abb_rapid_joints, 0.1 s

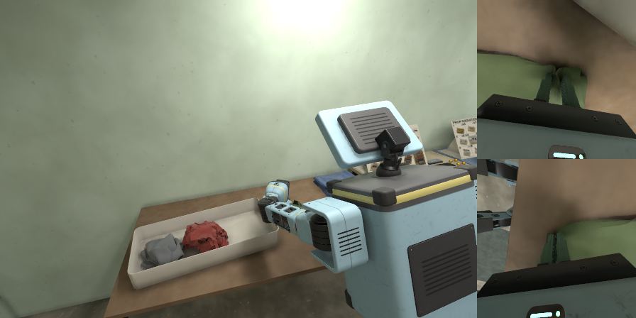R joints 85 11 -98 112 62 -89 164, 298 21 15, 0 0 -100, 87 49 0, 4. L joints 91 15 -83 57 73 -81 -34, 602 128 17, 1 0 -100, 97 24 1, 20. Torso joints 454. Base. Camera -428 635 906, 89 -23 -40, -29 -95 -9
T_ROB_R: MoveAbsJ [84.9,10.5,-97.5,112.1,62.0,-88.6,164.3], vmax, fine, tool0;
T_ROB_R: g_MoveTo 4.3;
T_ROB_L: MoveAbsJ [90.6,15.0,-82.9,57.0,72.5,-80.6,-33.7], vmax, fine, tool0;
T_ROB_L: g_MoveTo 20.1;
Set_torso [454.4];
Set_base [0.0,0.0,0.0];

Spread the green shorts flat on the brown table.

T_ROB_R: MoveAbsJ [84.9,10.5,-97.6,111.9,61.9,-88.5,164.1], vmax, fine, tool0;
T_ROB_R: g_MoveTo 0.0;
T_ROB_L: MoveAbsJ [90.2,15.1,-83.0,57.1,72.7,-80.7,-33.6], vmax, fine, tool0;
T_ROB_L: g_MoveTo 12.4;
Set_base [-0.1,0.0,0.0];
